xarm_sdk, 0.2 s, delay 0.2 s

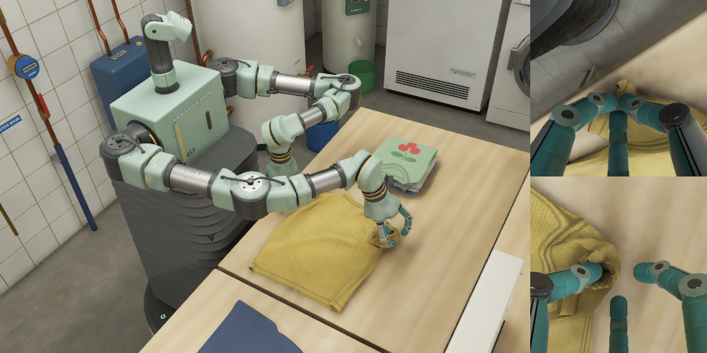R 672 84 836, 34 13 -93, 89 -37 27, 34, tips 0 -26 147, 21 12 147, -21 12 146. L 326 83 821, 0 0 -100, 8 100 0, 3, tips 0 9 147, 7 -5 148, -9 -6 147. Base. Camera 1004 -841 1900, -47 59 -65, 82 56 -9
right.set_servo_cartesian([671.8, 84.0, 836.3, 163.8, -13.6, 71.4])
right.set_gripper_position(204)
right.move_thumb(0.0, -26.3, 146.6)
right.move_index(21.0, 12.5, 146.6)
right.move_middle(-21.0, 12.2, 146.3)
left.set_servo_cartesian([325.6, 83.3, 820.8, -180.0, 0.2, 175.4])
left.set_gripper_position(18)
left.move_thumb(0.0, 8.9, 147.4)
left.move_index(7.4, -5.0, 148.3)
left.move_middle(-9.0, -5.7, 147.2)
base.move(0.0, 0.0, 0.0)

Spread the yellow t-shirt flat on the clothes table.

right.set_servo_cartesian([672.6, 83.5, 843.9, 163.8, -13.6, 71.4])
right.set_gripper_position(242)
right.move_thumb(0.0, -28.8, 146.5)
right.move_index(24.5, 14.0, 146.4)
right.move_middle(-25.2, 14.7, 146.4)
left.set_servo_cartesian([325.6, 83.2, 820.7, -180.0, 0.2, 175.4])
left.set_gripper_position(0)
left.move_thumb(0.0, -1.3, 142.2)
left.move_index(-6.4, 4.4, 139.4)
left.move_middle(3.3, 1.7, 139.6)
